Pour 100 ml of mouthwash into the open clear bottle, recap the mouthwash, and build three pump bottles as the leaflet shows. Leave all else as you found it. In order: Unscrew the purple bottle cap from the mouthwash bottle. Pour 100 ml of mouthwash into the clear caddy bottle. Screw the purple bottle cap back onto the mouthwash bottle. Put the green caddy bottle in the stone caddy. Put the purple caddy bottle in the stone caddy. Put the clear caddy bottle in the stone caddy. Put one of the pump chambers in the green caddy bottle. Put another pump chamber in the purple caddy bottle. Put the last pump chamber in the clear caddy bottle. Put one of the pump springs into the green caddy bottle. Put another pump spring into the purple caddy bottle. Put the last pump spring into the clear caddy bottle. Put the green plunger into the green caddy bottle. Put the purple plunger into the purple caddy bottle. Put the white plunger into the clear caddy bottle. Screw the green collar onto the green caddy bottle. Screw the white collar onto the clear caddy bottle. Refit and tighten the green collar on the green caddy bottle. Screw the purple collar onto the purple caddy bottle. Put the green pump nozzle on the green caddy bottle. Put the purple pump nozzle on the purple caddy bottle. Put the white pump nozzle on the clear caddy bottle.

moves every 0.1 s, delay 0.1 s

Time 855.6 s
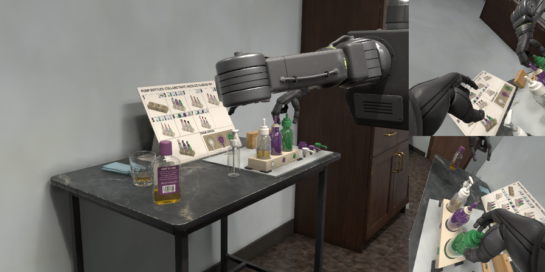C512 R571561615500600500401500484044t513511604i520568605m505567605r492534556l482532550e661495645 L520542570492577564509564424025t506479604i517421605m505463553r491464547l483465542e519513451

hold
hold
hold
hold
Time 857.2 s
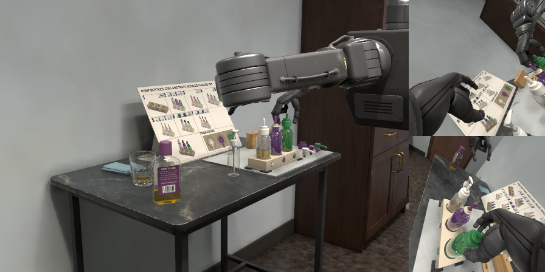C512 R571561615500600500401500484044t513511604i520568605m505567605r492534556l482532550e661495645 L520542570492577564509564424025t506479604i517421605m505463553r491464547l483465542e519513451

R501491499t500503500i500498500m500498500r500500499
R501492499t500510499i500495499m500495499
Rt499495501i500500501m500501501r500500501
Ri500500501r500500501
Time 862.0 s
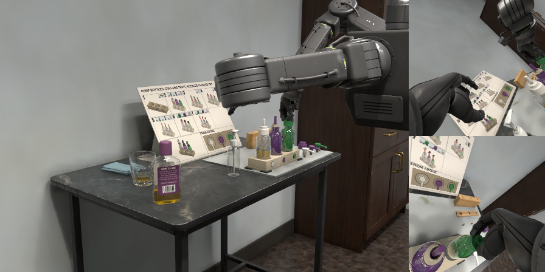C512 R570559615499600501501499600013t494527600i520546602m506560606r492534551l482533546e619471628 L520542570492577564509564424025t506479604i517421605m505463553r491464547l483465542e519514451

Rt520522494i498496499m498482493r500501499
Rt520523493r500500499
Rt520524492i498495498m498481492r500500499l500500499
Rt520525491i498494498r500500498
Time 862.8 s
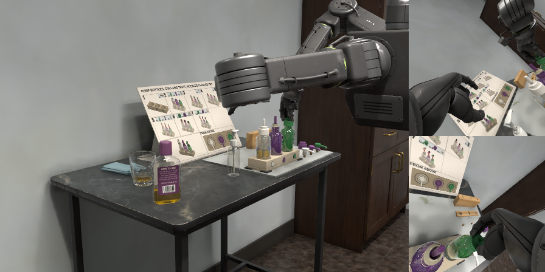C512 R570559615499600501501499600013t494528600i520546602m506559606r491536548l482535544e619471628 L520542570492577564509564424025t506479604i517421605m505463553r491464547l483465542e519514451

Rt520522494i498496499m498483494l500500499
Rt519521495i498497499m499483494
Rt519519495i498498499m500484494
Rt519518496
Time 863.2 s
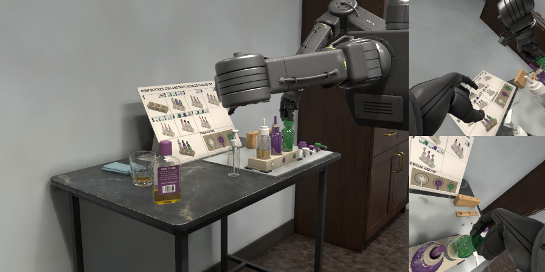C512 R570559615499600501501499600013t494527600i520546602m506559606r491536547l481535543e619471628 L520542570492577564509564424025t506479604i517421605m505463553r491464547l483465542e519514451

Ri498498500m498485495
R504506500t519521495i498497500m498483494
R504503500t520524492i498495498m498481492e497496496
R504500500i498495498e497492493
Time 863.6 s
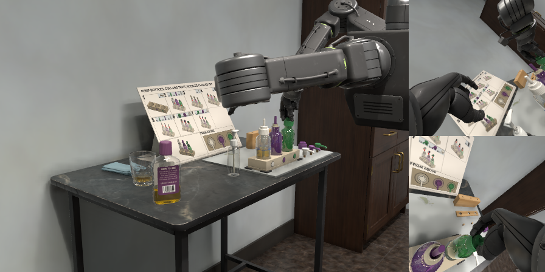C512 R570559615499600501501499600013t494527600i520546603m506560606r491536547l481535543e619471627 L520542570492577564509564424025t506479604i517421605m505463553r491464547l483465542e519514451

R504498500t520523493i498496498m498482493e497489491
Re498492493
hold
Rt514525492i497492497
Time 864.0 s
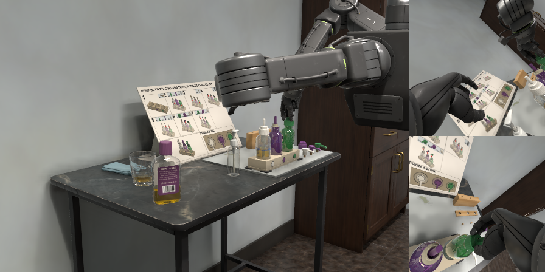C512 R571558615500600500502500600017t501525602i521550604m504559606r491536547l481535543e619468625 L520542570492577564509564424025t506479604i517421605m505463553r491464547l483465542e519514451

Rt511528488i497488495m500482493
Rt508531486i497485494m500482493
R502501500t508532485i497483493m500480492
Rt508532485m500479492
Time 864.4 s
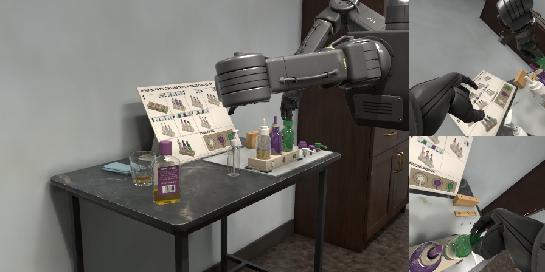C512 R571558615500600501502499600015t501526602i521550604m505559606r491536547l481535543e619467625 L520542570492577564509564424025t506479604i517421605m505463553r491464547l483465542e519513451

Rt507525491i497488495m500484495
R502501499t503508499i498497499m500494499e499498498
R502500499t502498500i499502500m499500499e498496496
Rt502498500i500503500m500501499e498496496
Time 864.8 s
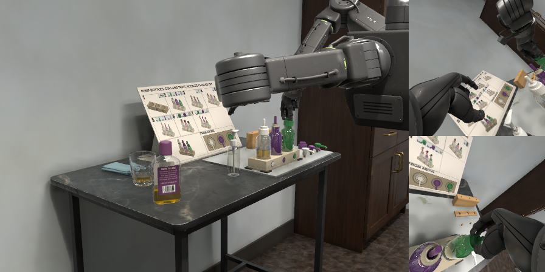C512 R571558615500600501502499600016t500526602i521550604m505559606r491536547l481535543e618466624 L520542570492577564509564424025t506479604i517421605m505463553r491464547l483465542e519513451

Rt501498500i500503500m500502500
R501499500t501497500i500504500m500503500e499496496
Rt502493501i500508501m500506500r500499501l500500501e498495495
Rt506488502i500516501m500512500r500499504
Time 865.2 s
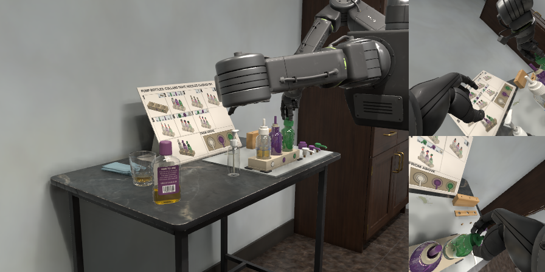C512 R571558615500600500502500600024t502522602i521555604m505563606r491536547l481535543e618465623 L520542570492577564509564424025t506479604i517421605m505463553r491464547l483465542e519513451

Rt508489502m500509500r500499503l501498504
Rt508493501i499512500r501498503l501497504
Ri499504500m500499499r500499504l501499504
Rt503499500i499500500m500497499l500500503
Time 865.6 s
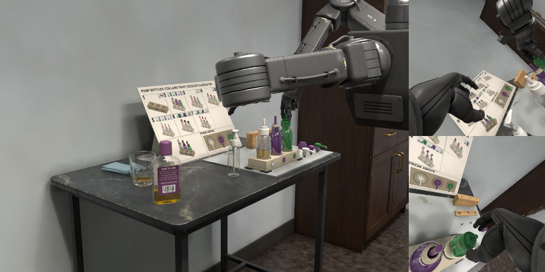C512 R571558615500600500502500600046t510512604i520570605m505571605r492534552l482533547e618464622 L520542570492577564509564424025t506479604i517421605m505463553r491464547l483465542e519513451

Rt502499500i500498500m501496499r500501503
Rm501498500r500500502
Rl501500501
hold
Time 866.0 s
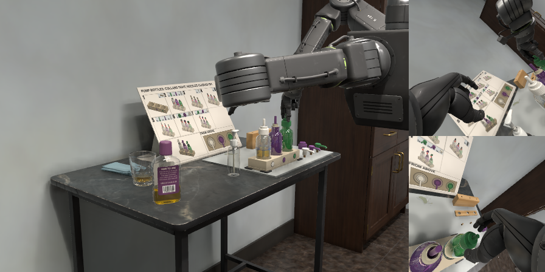C512 R571558615500600500502500600044t512511604i520568605m506568605r492534555l482533549e618464622 L520542570492577564509564424025t506479604i517421605m505463553r491464547l483465542e519513451

hold
hold
hold
hold
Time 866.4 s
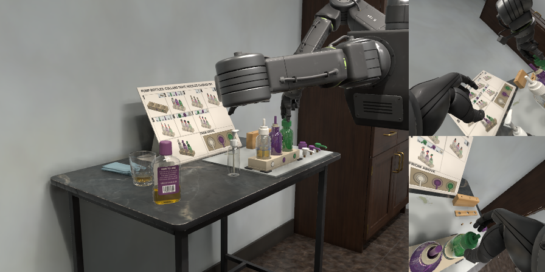C512 R571558615500600500502500600044t512511604i520568605m506568605r492534555l482533550e618464622 L520542570492577564509564424025t506479604i517421605m505463553r491464547l483465542e519513451

hold
hold
hold
hold
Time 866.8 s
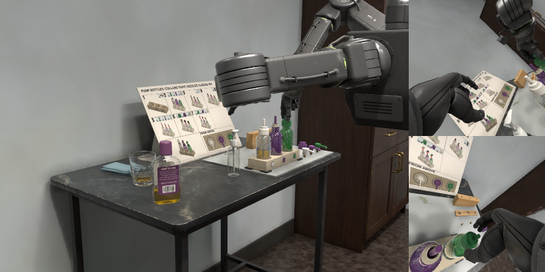C512 R571558615500600500502500600044t512511604i520568605m506568605r492534555l482533550e618464622 L520542570492577564509564424025t506479604i517421605m505463553r491464547l483465542e519513451

hold
hold
hold
hold
